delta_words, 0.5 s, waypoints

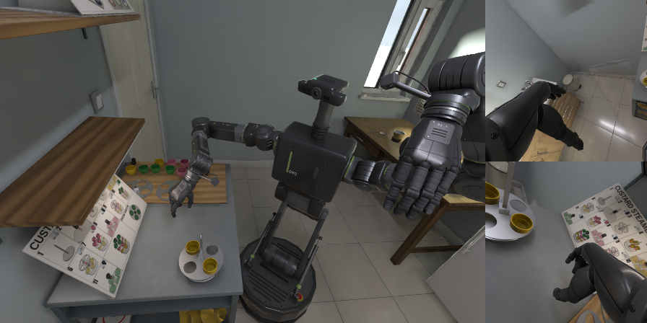R -188 692 637, -7 100 4, -65 -1 -76, 40, tips 15 9 125, 15 84 125, 6 44 74, -10 40 66, -21 39 60. L 316 254 322, 0 100 0, 56 0 83, 96, tips 15 12 123, 21 -106 124, 4 -106 125, -13 -107 122, -28 -104 102. Base. Camera 783, 5 56 83, 100 -9 0

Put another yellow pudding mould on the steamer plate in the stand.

R left 139 up 2 away 144 tipaway 5 ccw 5 tipleft 6 open 1t500500500m500500499r500501500l500500500 L right 0 B500500500
